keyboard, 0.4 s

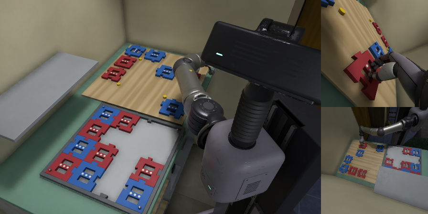R 166 799 1088, -12 98 13, -94 -15 31, 15, tips 8 33 104, 18 61 105, 3 60 105, -8 34 54. Base. Camera 1655, 0 69 73, 100 0 0

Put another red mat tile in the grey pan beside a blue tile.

> f7 thumb 2 0 -1
